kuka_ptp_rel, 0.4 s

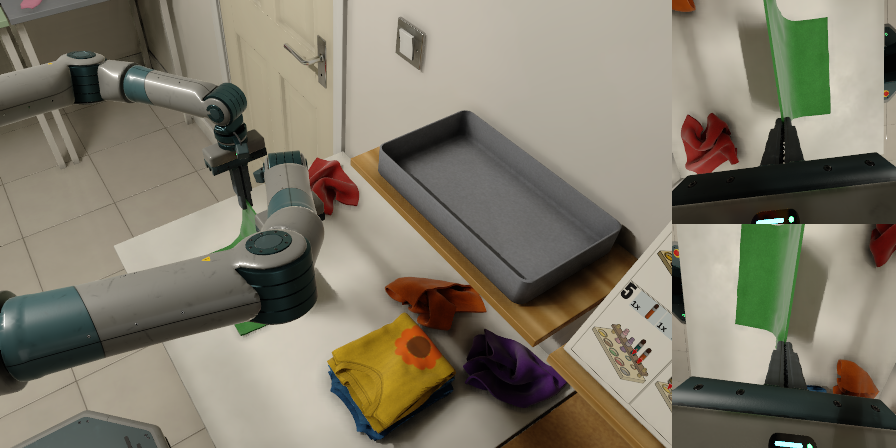R joints 93 21 -110 87 -87 71 -24, 655 -87 156, 1 -1 -100, 100 0 1, 2. L joints 71 31 -77 90 77 -88 147, 654 143 149, 1 -10 -99, -100 0 -1, 3. Torso joints 782. Base. Camera 300 -798 1115, 37 58 -73, 84 -54 0

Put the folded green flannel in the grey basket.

R: PTP_REL {A1 -2.56, A2 -1.74, A3 -0.18, A4 -5.95, A5 -1.32, A6 -1.85, A7 -3.33}
R: GRIP(0.0)
L: PTP_REL {A1 -1.25, A2 -2.09, A3 -0.28, A4 -5.92, A5 -2.31, A6 3.00, A7 -3.85}
L: GRIP(4.4)
